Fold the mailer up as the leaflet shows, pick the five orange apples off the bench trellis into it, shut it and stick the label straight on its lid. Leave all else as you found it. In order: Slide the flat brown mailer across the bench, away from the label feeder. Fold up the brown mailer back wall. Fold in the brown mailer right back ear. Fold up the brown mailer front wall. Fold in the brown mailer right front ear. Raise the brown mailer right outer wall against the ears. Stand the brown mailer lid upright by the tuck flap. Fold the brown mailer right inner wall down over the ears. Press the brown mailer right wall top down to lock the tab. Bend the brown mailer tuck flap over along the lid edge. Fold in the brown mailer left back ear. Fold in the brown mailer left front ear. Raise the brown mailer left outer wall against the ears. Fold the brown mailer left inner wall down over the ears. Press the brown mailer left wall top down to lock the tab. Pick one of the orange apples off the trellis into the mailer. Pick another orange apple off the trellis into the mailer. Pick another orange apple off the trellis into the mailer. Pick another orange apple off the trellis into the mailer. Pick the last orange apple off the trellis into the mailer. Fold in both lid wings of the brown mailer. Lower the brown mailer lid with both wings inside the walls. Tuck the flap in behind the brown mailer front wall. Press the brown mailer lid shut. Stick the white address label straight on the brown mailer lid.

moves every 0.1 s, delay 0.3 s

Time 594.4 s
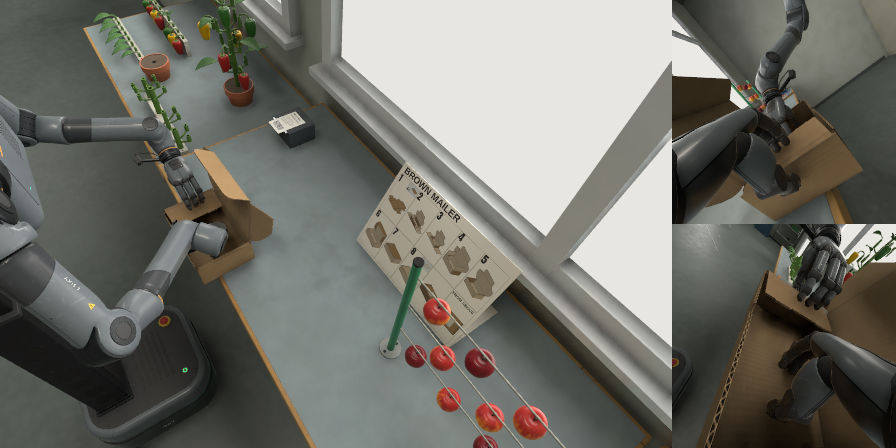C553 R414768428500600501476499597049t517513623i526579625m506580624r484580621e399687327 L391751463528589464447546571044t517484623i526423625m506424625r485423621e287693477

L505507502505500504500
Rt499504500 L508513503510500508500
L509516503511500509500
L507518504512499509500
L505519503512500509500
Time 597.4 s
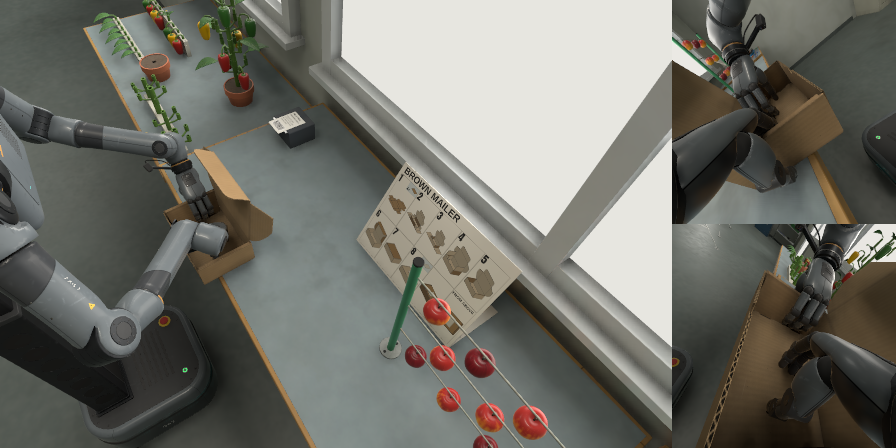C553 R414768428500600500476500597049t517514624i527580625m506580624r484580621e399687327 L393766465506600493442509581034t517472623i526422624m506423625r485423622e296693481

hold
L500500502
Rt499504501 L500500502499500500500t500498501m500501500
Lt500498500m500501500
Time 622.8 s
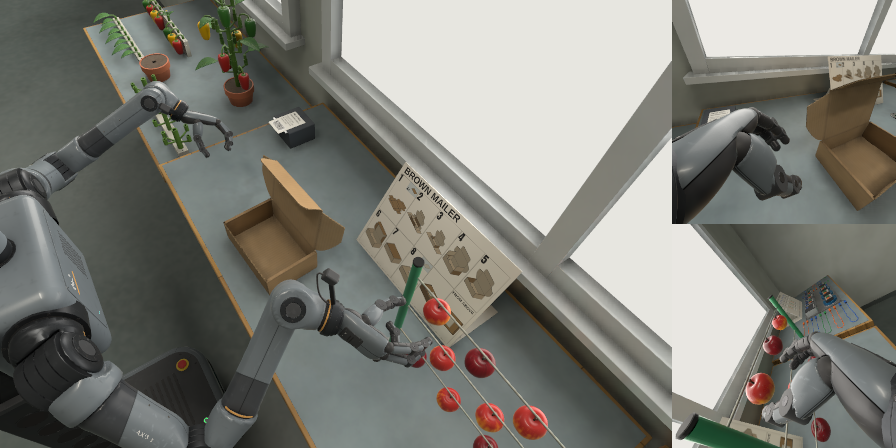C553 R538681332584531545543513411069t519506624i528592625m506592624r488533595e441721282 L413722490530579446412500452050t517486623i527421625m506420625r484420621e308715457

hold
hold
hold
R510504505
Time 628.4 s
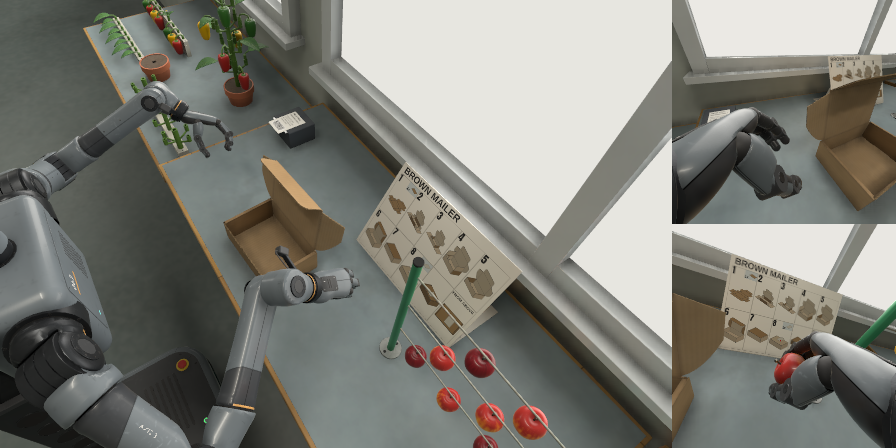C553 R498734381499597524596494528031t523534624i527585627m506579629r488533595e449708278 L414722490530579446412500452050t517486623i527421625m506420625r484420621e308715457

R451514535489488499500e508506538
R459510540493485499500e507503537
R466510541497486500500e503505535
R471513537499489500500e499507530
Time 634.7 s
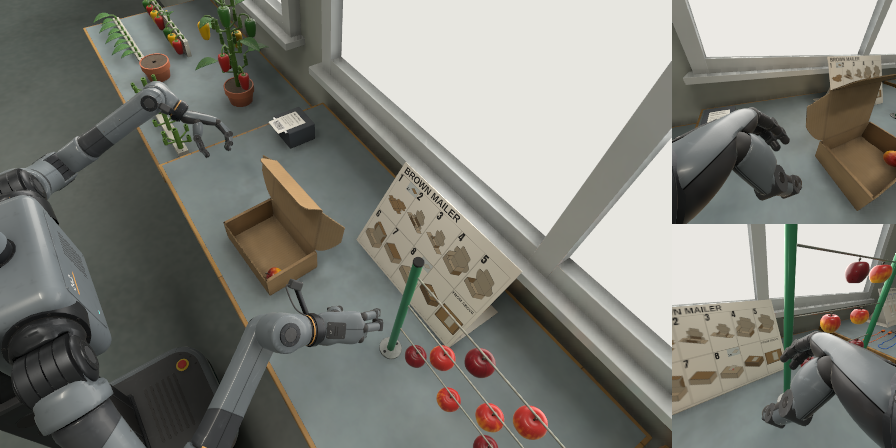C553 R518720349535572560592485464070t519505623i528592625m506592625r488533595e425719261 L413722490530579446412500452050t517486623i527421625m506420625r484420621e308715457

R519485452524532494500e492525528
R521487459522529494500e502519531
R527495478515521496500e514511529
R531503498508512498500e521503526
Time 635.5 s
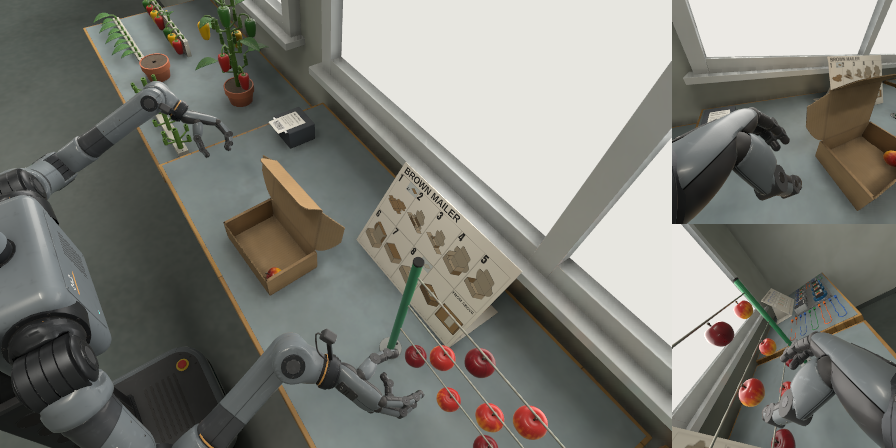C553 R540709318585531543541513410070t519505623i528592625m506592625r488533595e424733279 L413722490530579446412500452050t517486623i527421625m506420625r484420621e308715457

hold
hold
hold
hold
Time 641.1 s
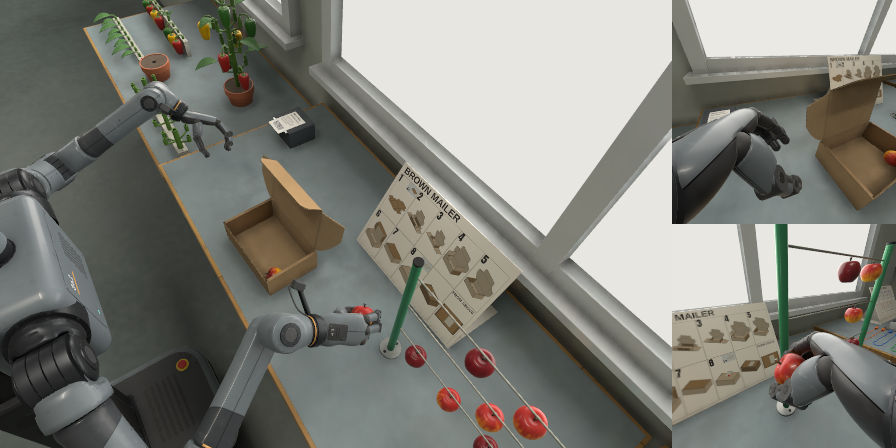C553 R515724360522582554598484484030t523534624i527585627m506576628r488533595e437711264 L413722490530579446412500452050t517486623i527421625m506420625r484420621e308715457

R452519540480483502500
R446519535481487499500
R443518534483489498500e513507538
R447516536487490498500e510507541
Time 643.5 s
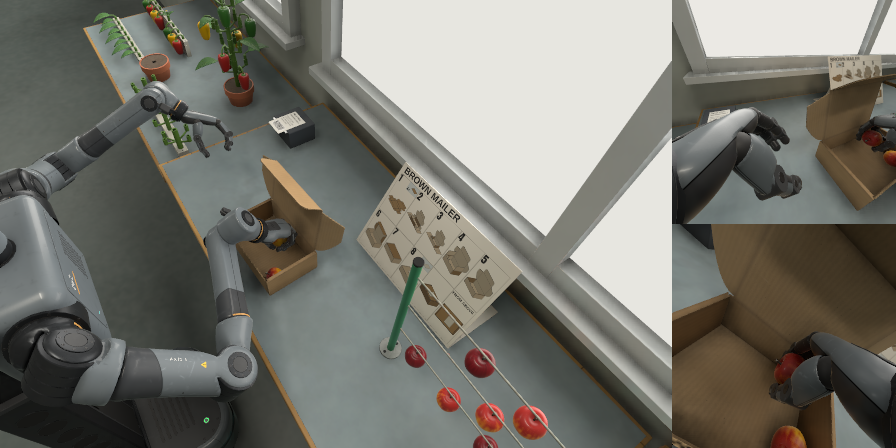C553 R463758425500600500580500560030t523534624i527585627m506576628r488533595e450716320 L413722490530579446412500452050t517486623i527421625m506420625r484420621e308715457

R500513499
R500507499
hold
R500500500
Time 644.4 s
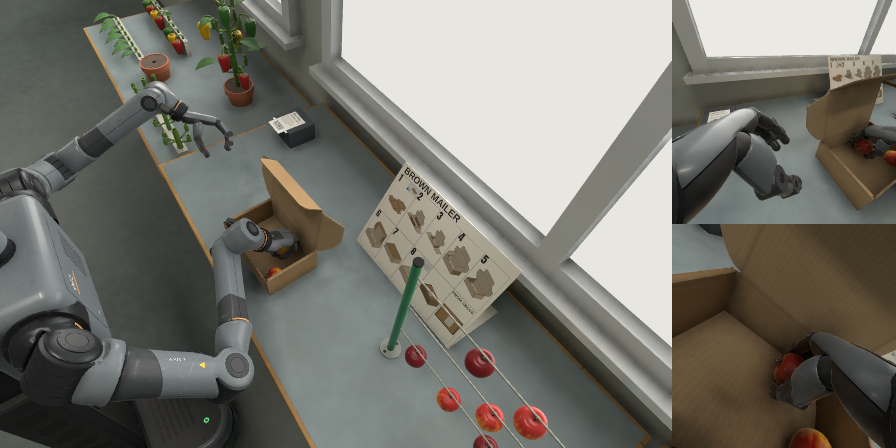C553 R464767425500600500580500560031t523534624i527586627m506576628r488533595e449718320 L413722490530579446412500452050t517486623i527421625m506420625r484420621e308715457

Rt499491500i500501500m500502499
Rt499491500m500502499
Rt499491500i500502499m500502499
Rt499491499i500502499m500503499
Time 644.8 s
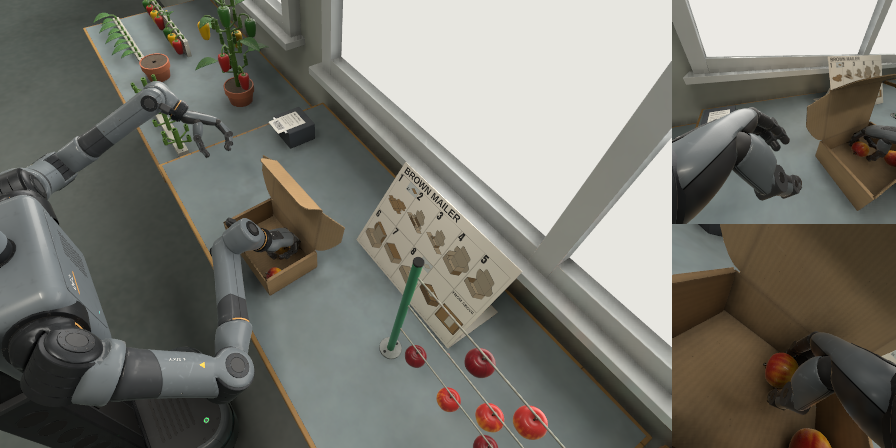C553 R464767425500600500580500560046t521523625i528592626m506579626r488533595e449718320 L413722490530579446412500452050t517486623i527421625m506420625r484420621e308715457

Rt499492499
Rt499493499i500502499m500504500
Rt499494499m500504500
Ri500501500m500504500
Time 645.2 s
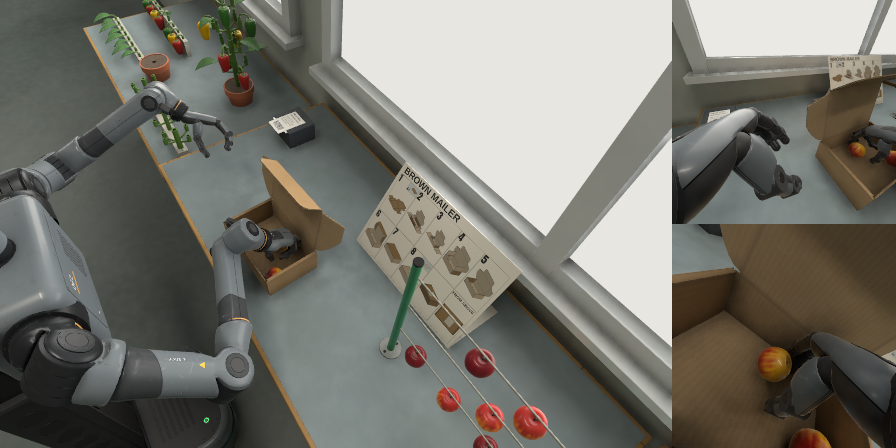C553 R464767425500600500580500560058t519512624i528593626m506582625r488533595e449718320 L413722490530579446412500452050t517486623i527421625m506420625r484420621e308715457

Ri500499500m500504500
Rt500499500m500504500
R500497500i500499500m500504500
R500485500i500499500
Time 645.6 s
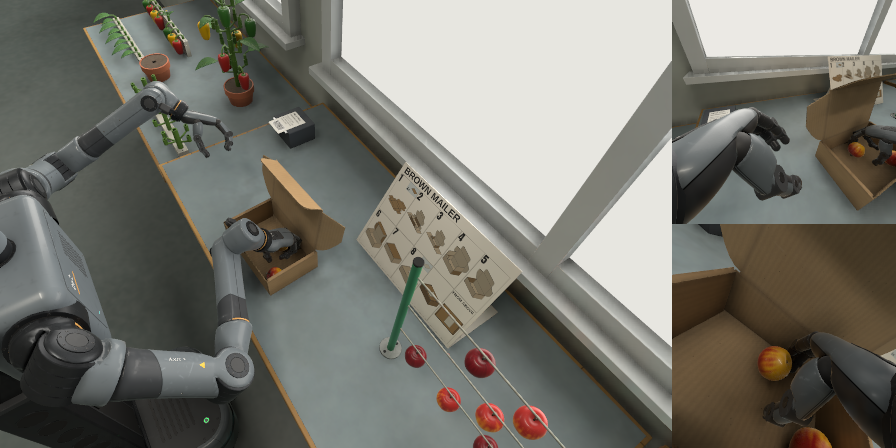C553 R464767425500600500580500560067t519507623i528594625m506586625r488533595e449718320 L413722490530579446412500452050t517486623i527421625m506420625r484420621e308715457

R499473499m500503499
R495467497e508490499
R492466491m500503499
R495465479m500501500
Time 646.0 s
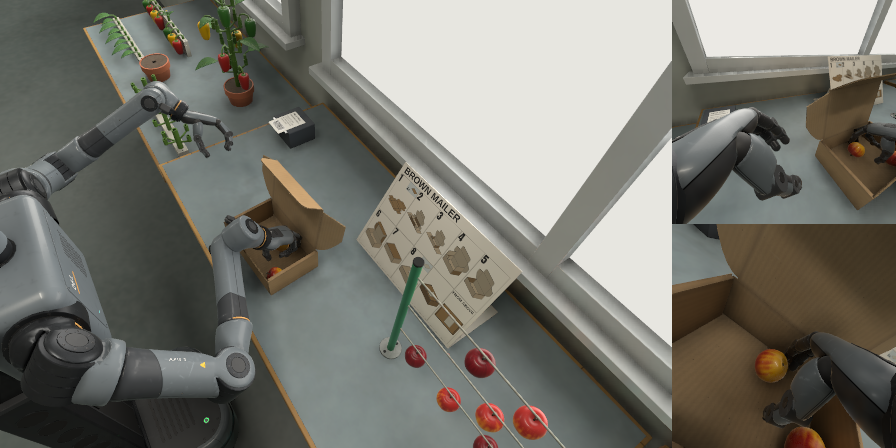C553 R463761425500600500580500559068t519506623i528592625m506590625r488533595e450717319 L413722490530579446412500452050t517486623i527421625m506420625r484420621e308715457

R500468466500501500500
R514477455500506500500
R527487449499511501500e503493458
R535492448501513501500e501490455
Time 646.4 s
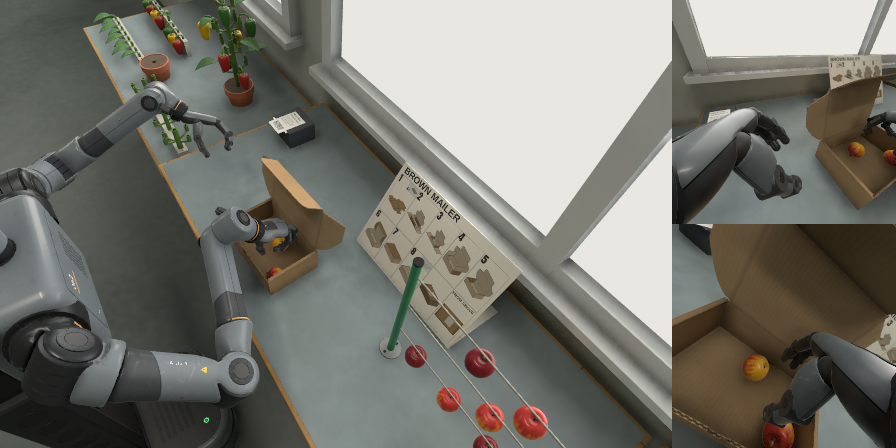C553 R462746417500600501581499559069t519506623i528592625m506592624r488533595e453714312 L413722490530578446412500452050t517486623i527421625m506420625r484420621e308715457

R541493450503513501500
R548489457508512502500
R553484464512511502500
R555482467515510502500
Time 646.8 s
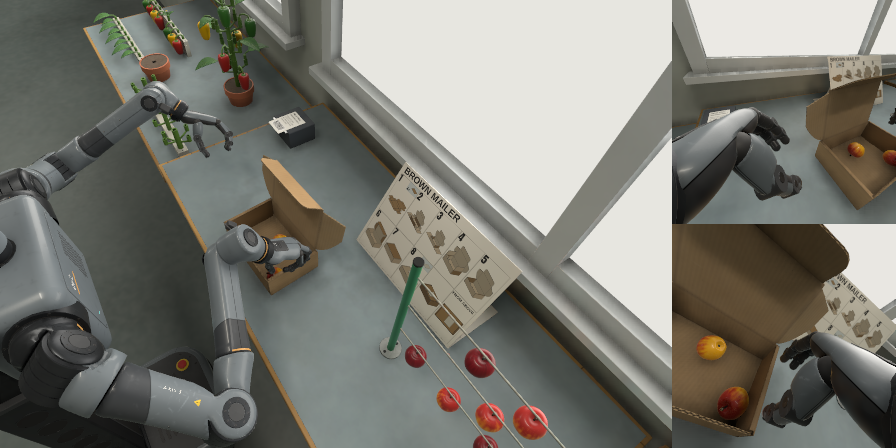C553 R476741395500600503590499544069t519506623i528592625m506591625r488533595e453710293 L413722490530579446412500452050t517486623i527421625m506420625r484420621e308715457

R553484466517511501500e488490465
R548488460519515499500
R540493453520520497500
R533500444521525495500
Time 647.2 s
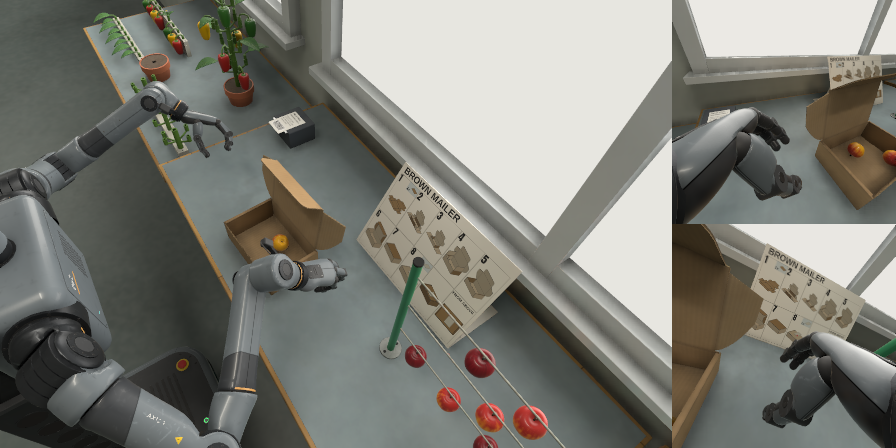C553 R500734380499597525596494528069t519506623i528592625m506591625r488533595e449706276 L413722490530578446412500452050t517486623i527421625m506420625r484420621e308715457

R527504440523529493500
R524507438523532493500
R523508438523532493500
R523509439523532493500e453540509
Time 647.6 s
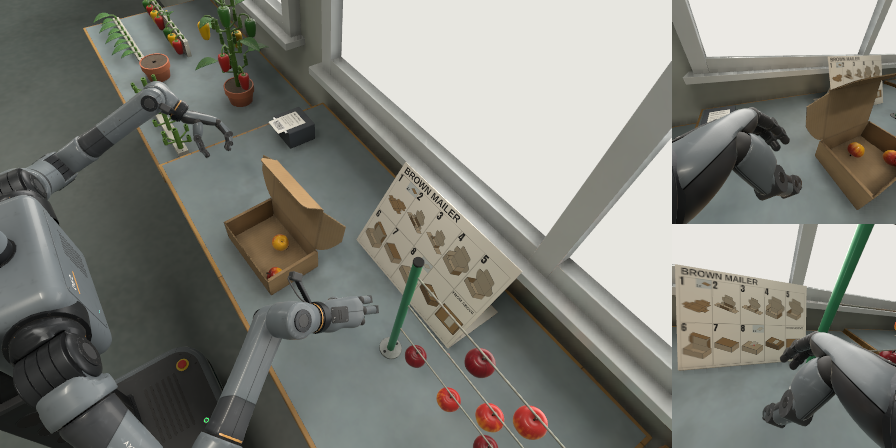C553 R516732358519583552598485489069t519506623i528592625m506591625r488533595e433712261 L413722490530579446412500452050t517486623i527421625m506420625r484420621e308715457

R523509440523532493500e460538519
R523509440524533493500e468537529
R523510441524533494500e477534537
R524510446522531494500e489527541
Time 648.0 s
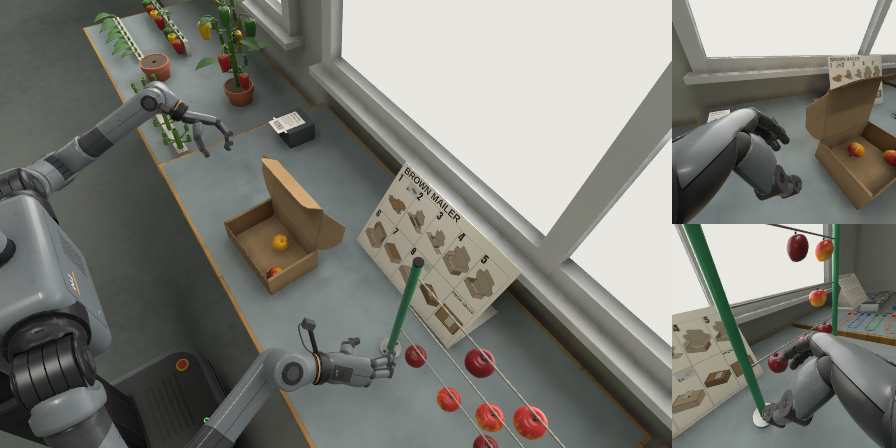C553 R527733331553559560580488441069t519506623i528592625m506591625r488533595e414728263 L413722490530579446412500452050t517486623i527421625m506420625r484420621e308715457

R526510456520527494500e502520541
R530511477514519496500
R532512497507511498500
R529510508
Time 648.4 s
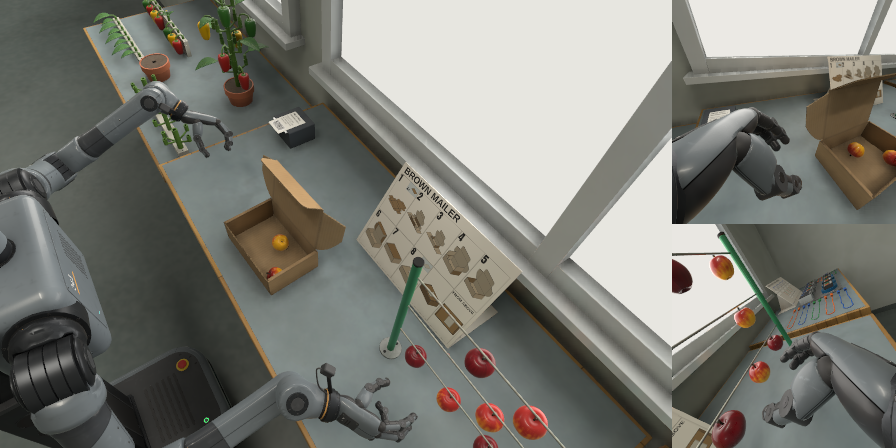C553 R539736307582535546546508411069t519506623i528592625m506591625r488533595e408739278 L413722490530579446412500452050t517486623i527421625m506420625r484420621e308715457

R522508511
R512504509
hold
hold
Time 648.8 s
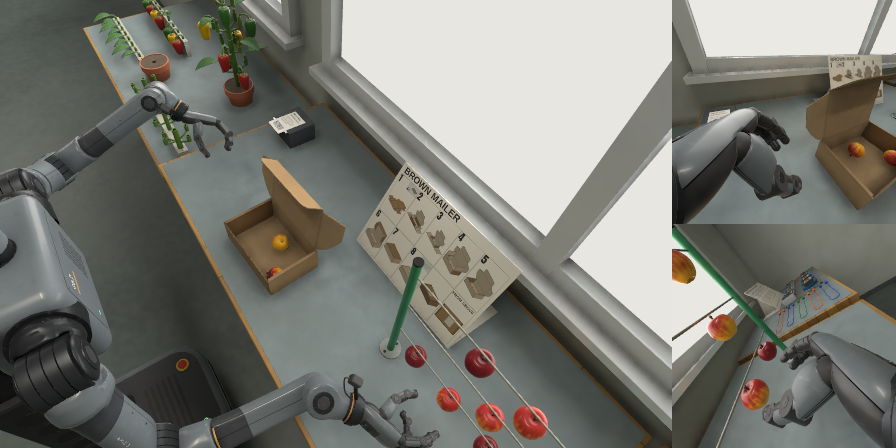C553 R552740307586531540537513408069t519506623i528592625m506591625r488533595e418739288 L413722490530579446412500452050t517486623i527421625m506420625r484420621e308715457

R501501501
R510504506
R519506511e518494510
R523507514e522492512
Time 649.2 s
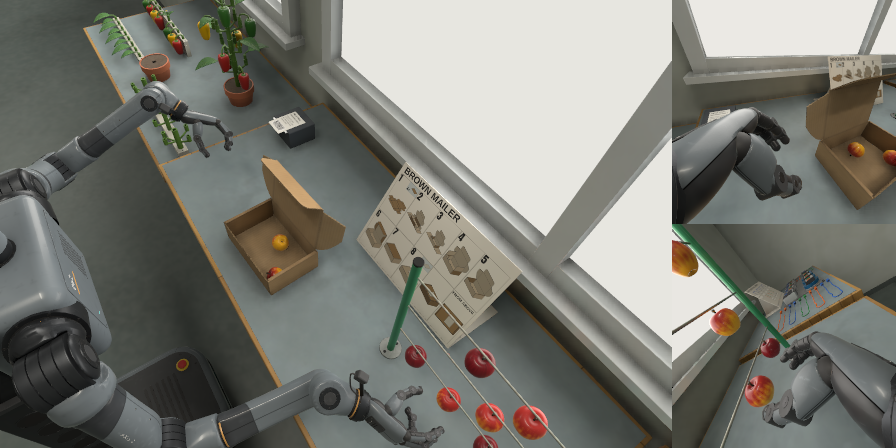C553 R553741308587531539537513408069t519506623i528592625m506591625r488533595e419739289 L413722490530579446412500452050t517486623i527421625m506420625r484420621e308715457

R523507513e521491514
R520506511e518492513
R517505508
R516505507
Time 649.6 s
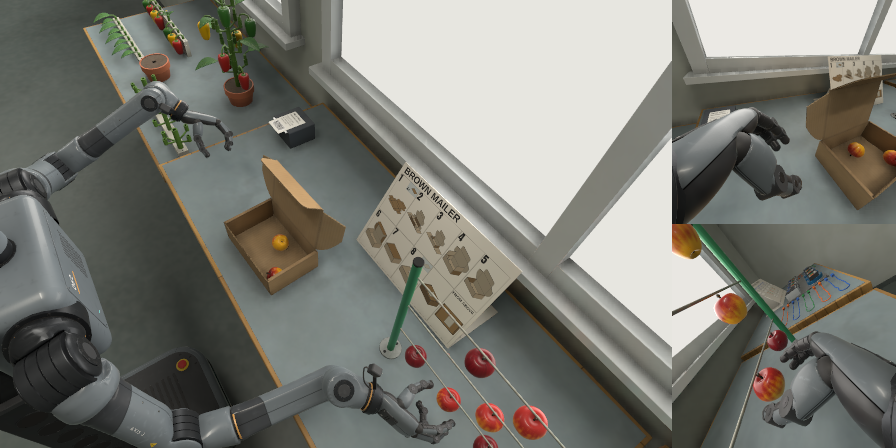C553 R562744313587531539537513408069t519506623i528592625m506591625r488533595e427736295 L413722490530579446412500452050t517486623i527421625m506420625r484420621e308715457

R516504508
R514502506
R511500504
R505499502
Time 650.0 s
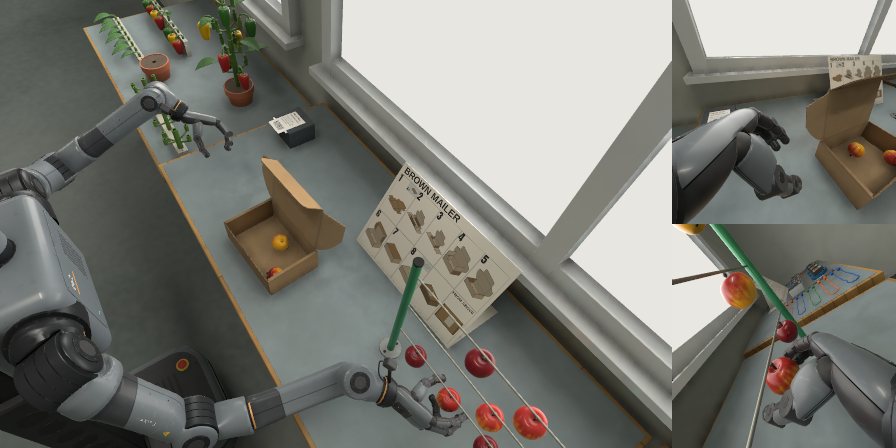C553 R570746317587531539537513408069t519506623i528592625m506591625r488533595e434733300 L413722490530579446412500452050t517486623i527421625m506420625r484420621e308715457

R501499501
hold
hold
Rt501509500i500496500m500495500
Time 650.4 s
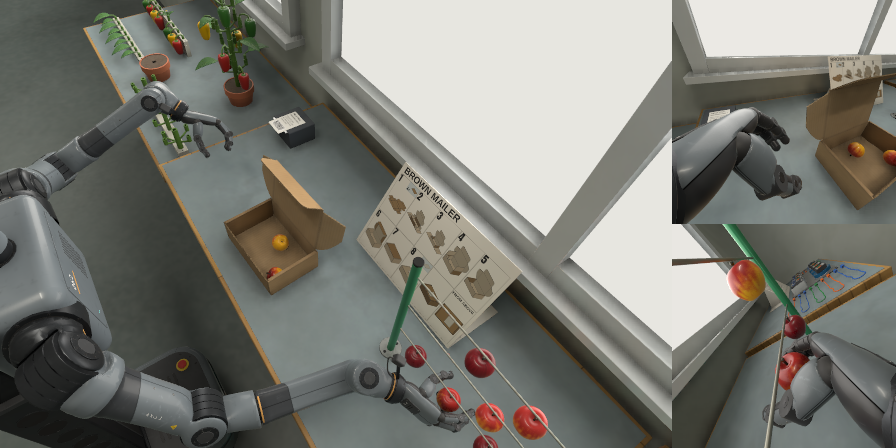C553 R573746318587531539537513408069t519506623i528592625m506591625r488533595e437731302 L413722490530579446412500452050t517486623i527421625m506420625r484420621e308715457

Ri499495500m500496500
Rt501508501i500498501m500498501
Rt501507501i500498501m500498501
Rt501507501i500498501m500498501
Rt501508500m500498501
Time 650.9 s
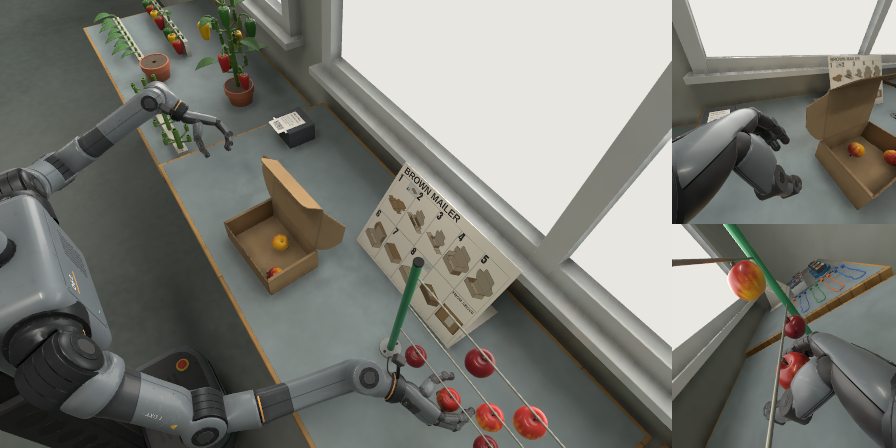C553 R573746318586531539537513408058t520513623i527588625m506588625r488533595e437731302 L413722490530579446412500452050t517486623i527421625m506420625r484420621e308715457

Rt501508500i500498501m500498501
Rt501508500i500498501m500498501
Rt501507500i500497501m500498501
Rt501507500i500495500m500498501
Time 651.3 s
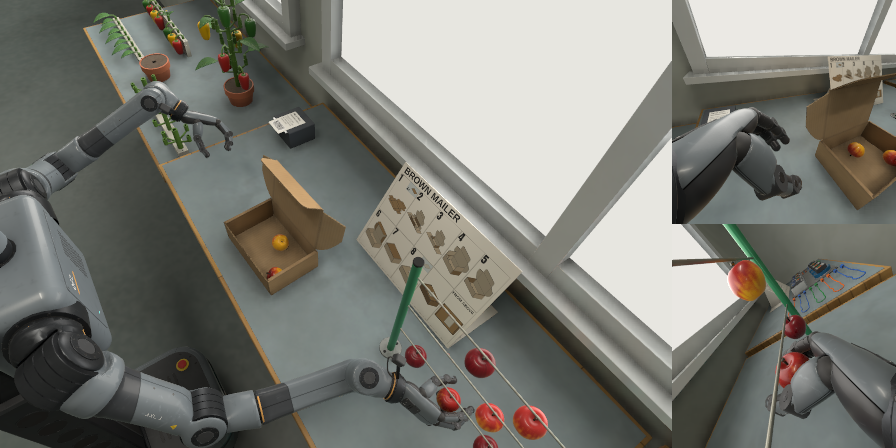C553 R573746318586531539537513408049t521521624i527586626m506586626r488533595e437731302 L413722490530579446412500452050t517486623i527421625m506420625r484420621e308715457

Rt501507499i499495500m500498501
Rt501509499i499495500m500498501
R499500499t501509498i500495500m500497501
R494498497t501509498m500497500
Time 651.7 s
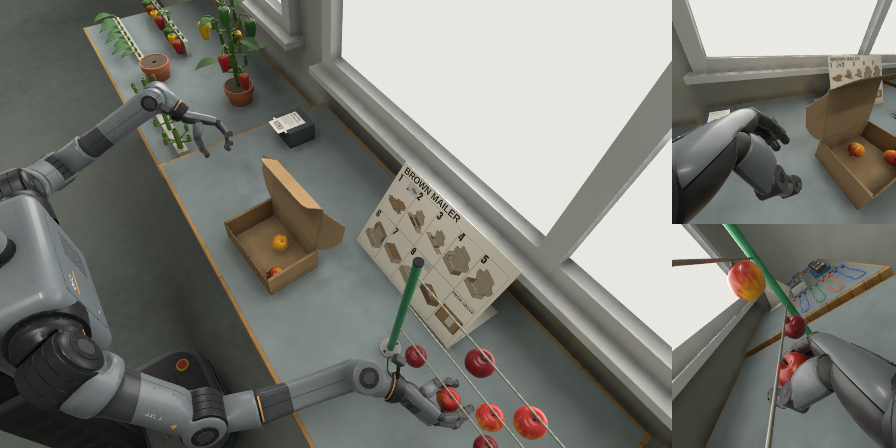C553 R573746318586531539537513408038t522529624i527583627m506584627r488533595e437731302 L413722490530579446412500452050t517486623i527421625m506420625r484420621e308715457

R487495494t501509498m500496500
R480492491t501509498m500496500
R473491487m500496500
R465488483e469514476
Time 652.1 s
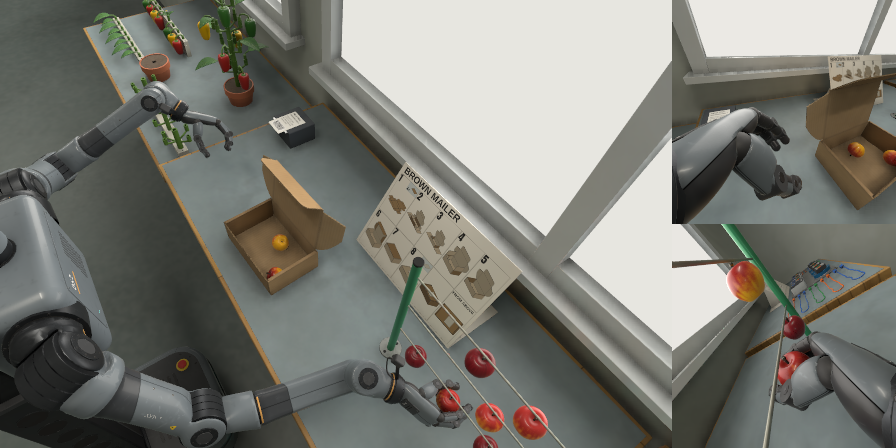C553 R571746317586531539537513408031t522533624i527580627m506581628r488533595e434733300 L413722490530579446412500452050t517486623i527421625m506420625r484420621e308715457

R458485481e464512471
R455484486498497501500e462509471
R456485496495492502500e464505470
R463487518488484503500e475497466
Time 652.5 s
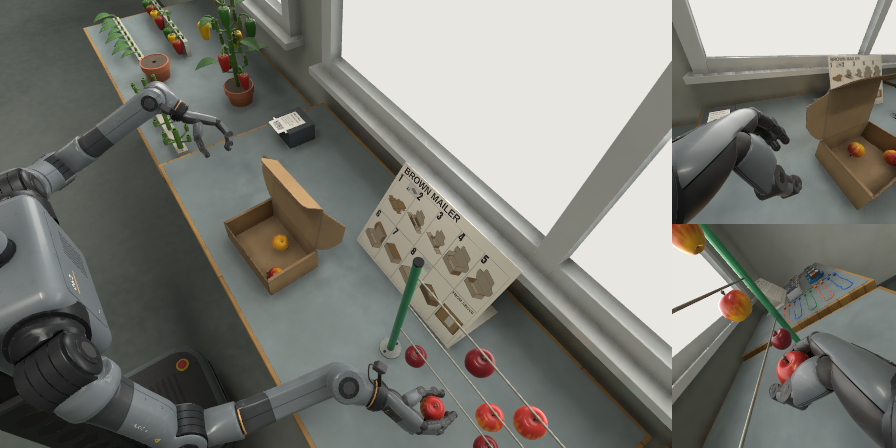C553 R558741311586531539537513408028t522534624i527581627m506577628r488533595e421738290 L413722490530579446412500452050t517486623i527421625m506420625r484420621e308715457

R469490539482475504500e489488463
R473492553478470506500e503479461
R474493559476468506500e517472463
R474493561476467507500e527466468
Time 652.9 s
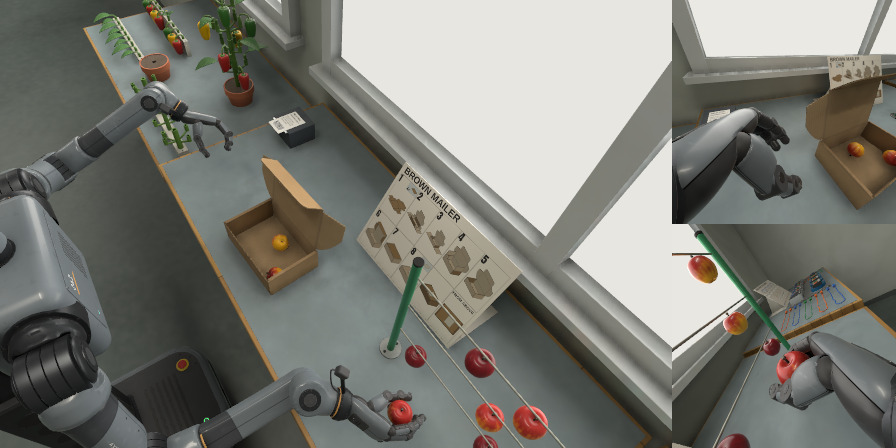C553 R539735314577540549552503415028t522534624i527581627m506576628r488533595e410737276 L413722490530578446412500452050t517486623i527421625m506420625r484420621e308715457

R473494562476467507500e536461475
R473493562476467507500
R473494562475467507500
R473494562475467507500
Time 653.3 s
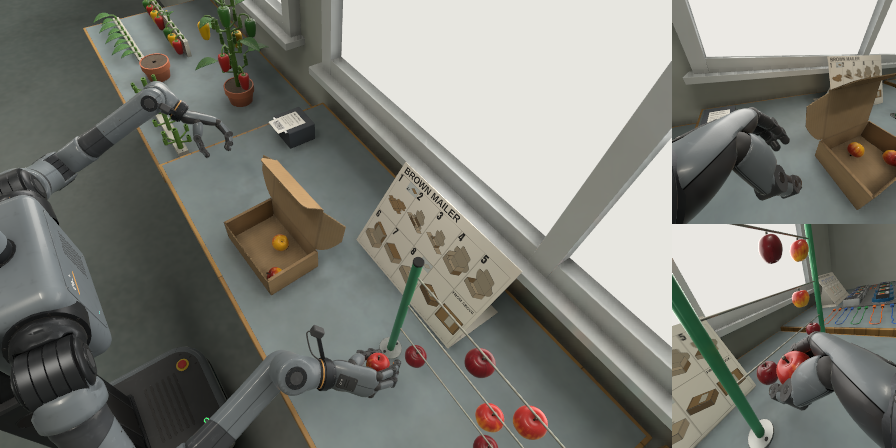C553 R527733340546565560586486450028t522534624i527581627m506576628r488533595e421724263 L413722490530579446412500452050t517486623i527421625m506420625r484420621e308714457

R472495560476468507500
R466499554478473505500e540476529
R459504548479479503500
R451510540480484501500
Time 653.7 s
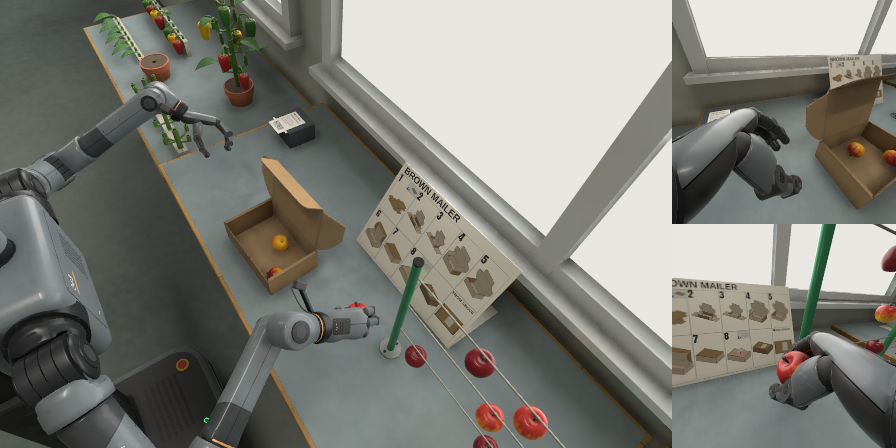C553 R513732367512588545599486502028t522534624i527581627m506576628r488533595e441709268 L413722490530579446412500452050t517486623i527421625m506420625r484420621e308715457

R446515534482488499500
R445517532485491498500
R447516534487491498500
R454511539491491499500e507508543
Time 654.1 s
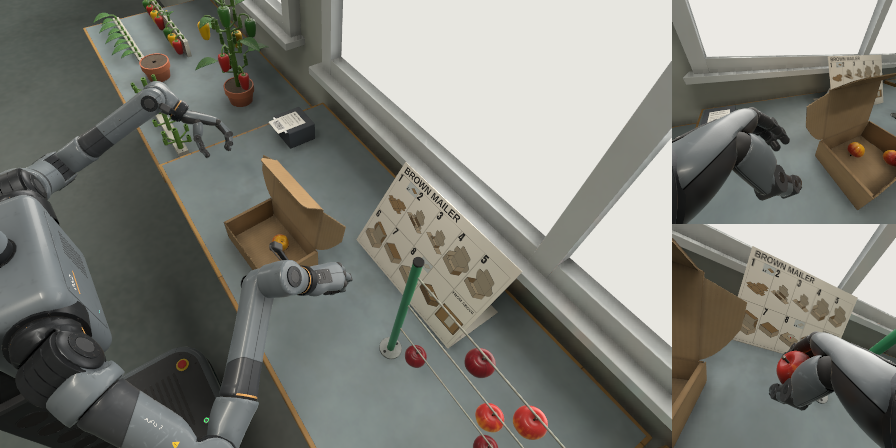C553 R493736385499599517594496533028t522534624i527581627m506576628r488533595e451708283 L413722490530579446412500452050t517486623i527421625m506420625r484420621e308715457

R461506543496492500500e505505544
R464503546499493500500e501505545
R465502547500492500500e498504545
R465501547500492500500e496502545
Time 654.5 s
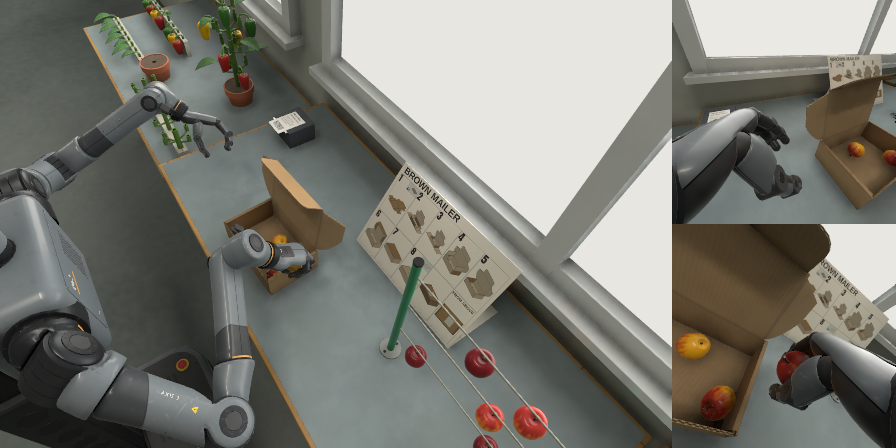C553 R472742400500600500589499546028t522534624i527581627m506576628r488533595e454712302 L413722490530579446412500452050t517486623i527421625m506420625r484420621e308715457

R467502546500493500500e494501544
R469507541501494501500e491502538
R471513534501495501500e489504531
R477516524e489504522
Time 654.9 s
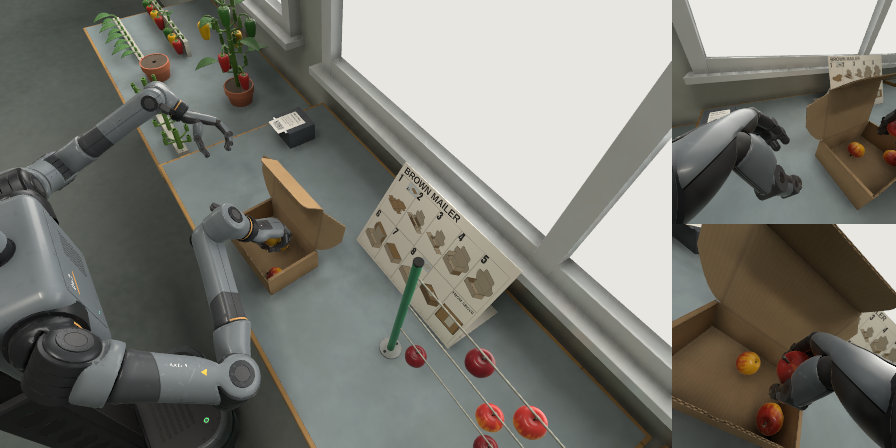C553 R456743421501600499583500556028t522534624i527581627m506576628r488533595e452713322 L413722490530579446412500452050t517486623i527421625m506420625r484420621e308715457

R484515514
R492509506
R498503501
hold
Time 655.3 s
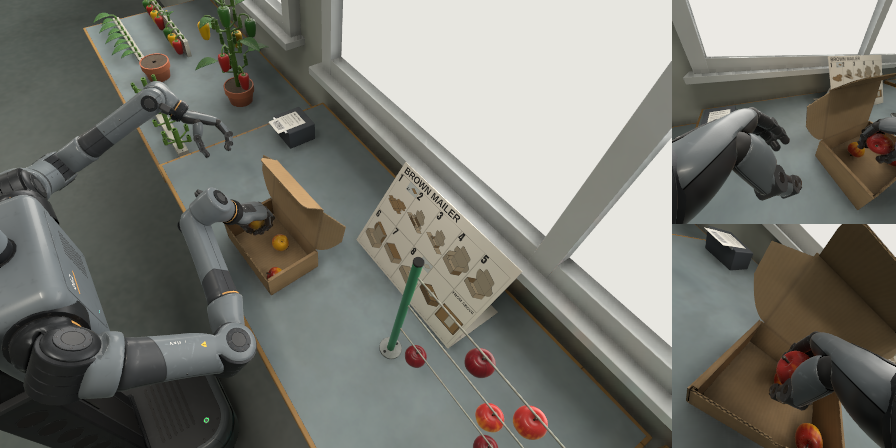C553 R445749434500600499580500560028t522534624i527581627m506576628r488533595e448714333 L413722490530579446412500452050t517486623i527421625m506420625r484420621e308714457

hold
hold
hold
hold
hold
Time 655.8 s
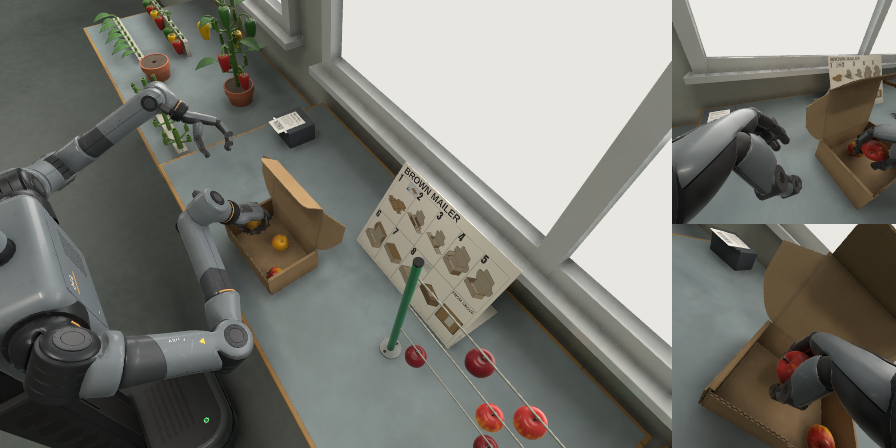C553 R443750435500600500580500560028t522534624i527581627m506576628r488533595e447715333 L413722490530579446412500452050t517486623i527421625m506420625r484420621e308715457

R504510502
R507520504
R506524504
R504524503
R503521500
R502518498
